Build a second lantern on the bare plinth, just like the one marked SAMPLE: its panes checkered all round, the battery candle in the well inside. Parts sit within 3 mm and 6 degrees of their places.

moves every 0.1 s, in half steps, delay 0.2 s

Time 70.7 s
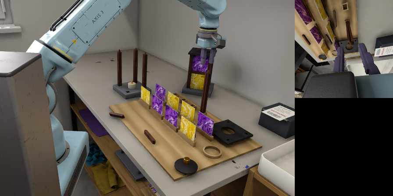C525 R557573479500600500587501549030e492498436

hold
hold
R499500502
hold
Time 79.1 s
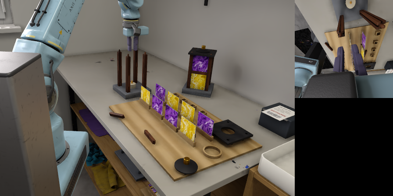C525 R488573520500600500585500553016e458489451

R578566466500504500500
R573562467
R576564466500502500500
R570562469500504500500
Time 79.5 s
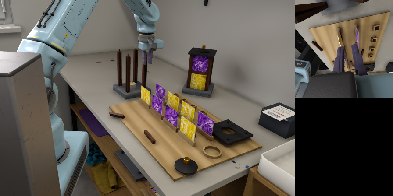C525 R505587512500600500586500551016e468495452

R559558475
R535546485
R516532494
R505516498
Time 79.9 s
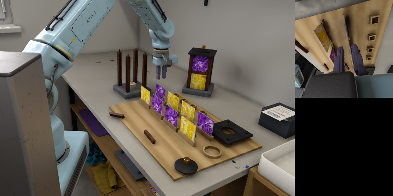C525 R517600507499600500587501549016e478501453

hold
hold
hold
R500514500
R503528499
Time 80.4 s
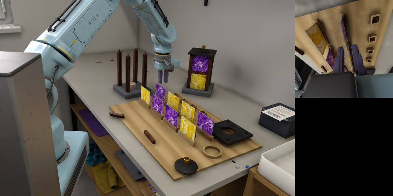C525 R518602507500600500587500549016e479503454

R504530500500502500500
R504522500
R502512501
hold
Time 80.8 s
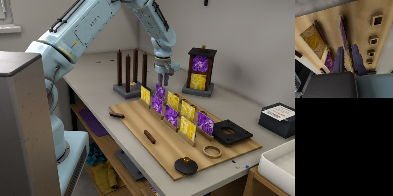C525 R518607507500600500587500549016e480506455

hold
hold
R500500500500500500484
hold
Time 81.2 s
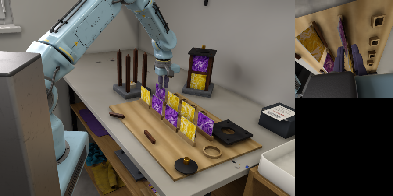C525 R519608507500600500587500548016e480506456

hold
hold
R500490500
R500472500
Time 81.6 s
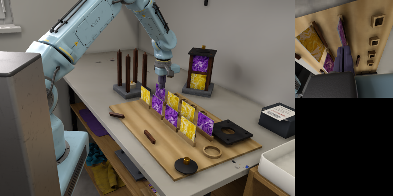C525 R519608507500600500587500549001e480506456

R500450500
R500430500
R500412500
R497404501
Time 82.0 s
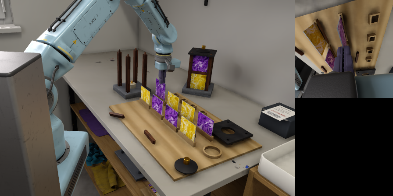C525 R519598507500600500587500548001e478501452

R487406510500498500500
R473410523502498501500
R455422537
R442436549504498502500
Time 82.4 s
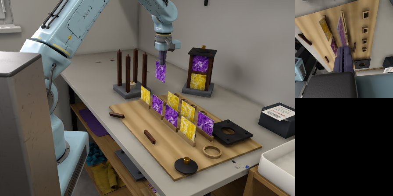C525 R516577509500600501587500549001e472493448

R434450556506496502500
R431454559505496504500
R435456563503498503500
R449458572504498502500
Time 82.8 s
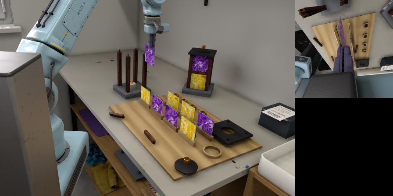C525 R500563523498600504586500551001e465491450

R469460576506496502500
R492468577
R505482563503498503500
R507504538
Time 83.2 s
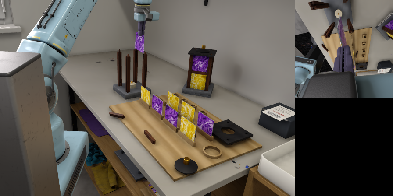C525 R494555537497600506585499553001e463499459

R504514515
R502512505
R501508503
hold
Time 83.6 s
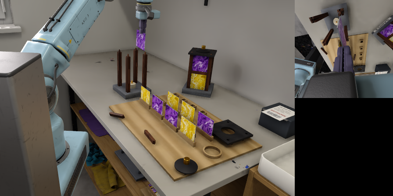C525 R495557543495600507585500553001e465505464

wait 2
R500502500
R499506502499500502500
R500510504
R501512503
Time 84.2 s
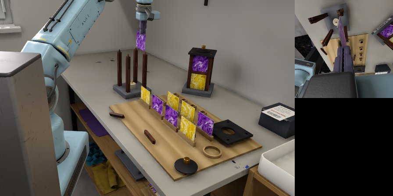C525 R495558543495600507585500553001e465505464

R500510500
R500508500
R500508500
R501508498
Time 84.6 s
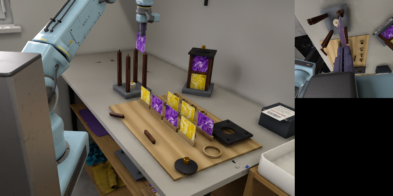C525 R495560543495600507585501553001e466506465

R502504496
R501506498
R500508500
R500508500
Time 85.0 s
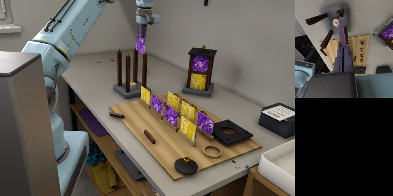C525 R496562543495600507585501553001e466506464

R500506500
hold
hold
hold
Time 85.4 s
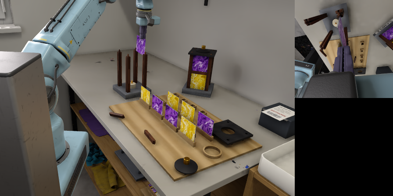C525 R496563543495600507585501553001e466506464

R496506505493500495500
R493516510486500492500
R493536510488500493500
R498554504
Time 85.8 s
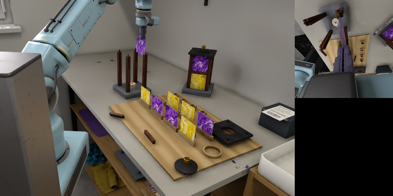C525 R495565544498600502585501553001e464509468

R500562500
R502570501
R502572501
R500572500
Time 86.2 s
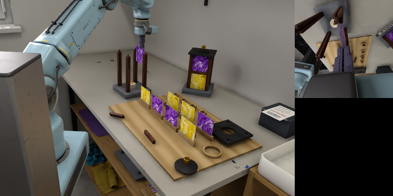C525 R495578544499600499585501553001e465513470

R500568500
R500566500
R500556500
R500542500
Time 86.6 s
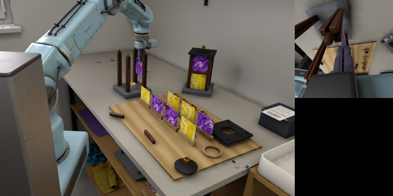C525 R495594544499600500585501553001e466517472

R500526500
R500516500
R500508500
hold
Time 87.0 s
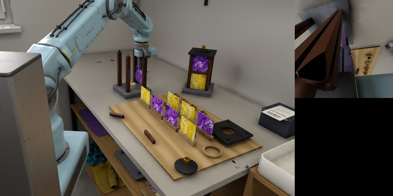C525 R495600544499600500585501553001e467520473

hold
R500498500500500500510
hold
hold
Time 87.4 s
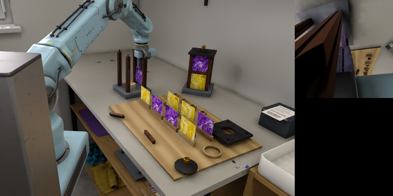C525 R495601544499600500585501553007e467520474

hold
hold
hold
hold
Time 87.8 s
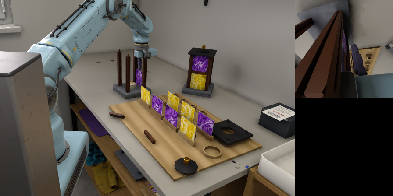C525 R495600544499600500585501553016e467520473

R498482499
R496462498
R497442497
R499430497
R500412500
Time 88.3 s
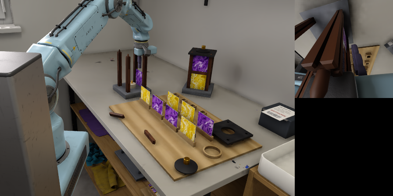C525 R494595544499600500585501553016e466516472

R501402498
R507406479
R513422455
R519468432500502500500
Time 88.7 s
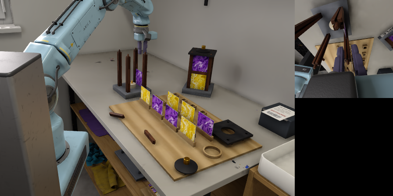C525 R494575543499600500585500553016e464509467

R523516418
R526540411
R527546407500502500500
R526548405
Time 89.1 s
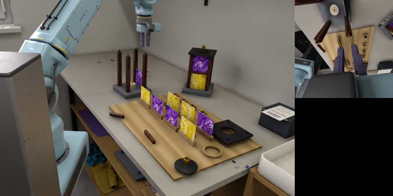C525 R499571527500600500585500552016e465496455

R526548405500502500500
R526548406500502500500
R526550405498502499500
R529548404498502499500
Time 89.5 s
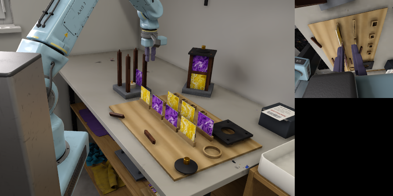C525 R505582507500600500586500551016e468489445

R527548407500502500500
R524548410500502500500
R523546418500502500500
R516542444
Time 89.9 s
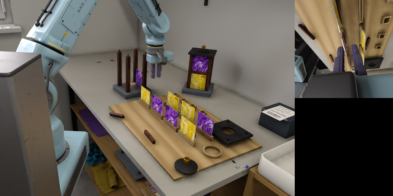C525 R511593486500600500587500550016e473487438

R508536473
R501522492
hold
R500500500
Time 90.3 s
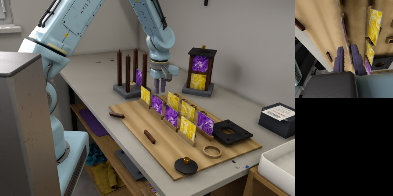C525 R513601475500600500587500549016e477488436

hold
R500502500
R502512501
R506524502500502500500
R506528502
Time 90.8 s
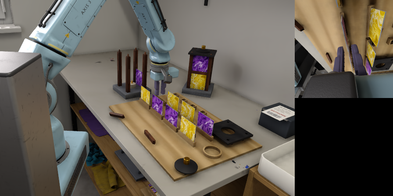C525 R514603475500600500587500549016e478489437

R504524502
R502514501
hold
hold
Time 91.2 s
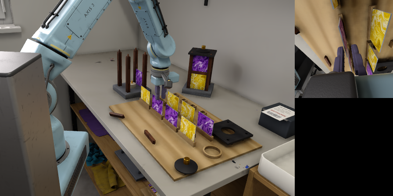C525 R514608476500600500588500548016e480492439

R500500500500500500484
hold
hold
hold
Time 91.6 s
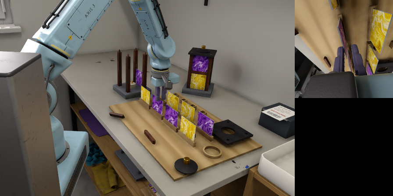C525 R515608476500600500588500548012e481492439

hold
hold
R500498500
R500482500
R500462500
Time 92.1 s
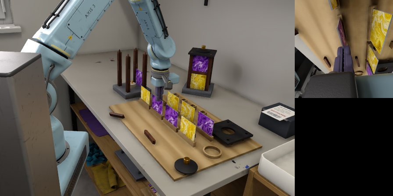C525 R515608476500600500588500548001e480492439

R500438500e469468480
R499418502
R490406513
R481406524
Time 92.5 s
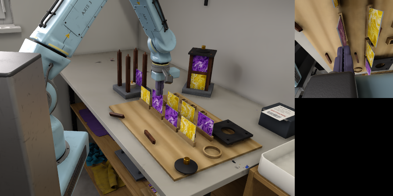C525 R515597476500600500588500548001e474485434

R469416546502498501500
R459428565
R451438572503498503500
R450440574503496503500
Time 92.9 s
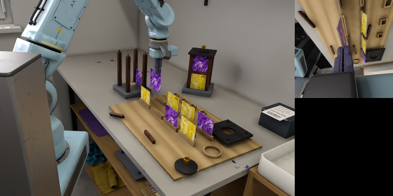C525 R509577483500600501587499549001e465480432

R451440572504498502500
R450442574504498502500
R450442574504498502500
R448440575503498503500
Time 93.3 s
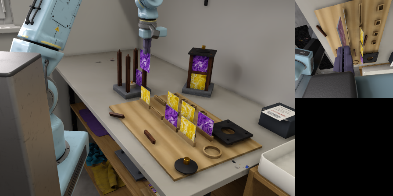C525 R498564500498600504586500551001e460479435

R447452577503498503500
R445468581504498502500
R447490582504498502500
R449508576504498502500
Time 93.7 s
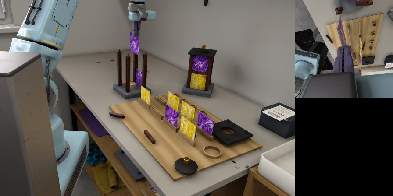C525 R487552517497600506586500552001e456482442

R463522554
R481526529502498501500
R493520510
R499512502
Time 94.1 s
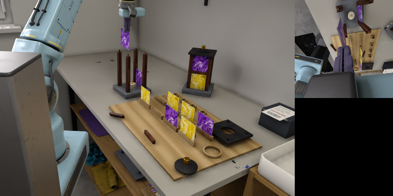C525 R477555531495600507585500553001e455488451

hold
R500502500
hold
hold
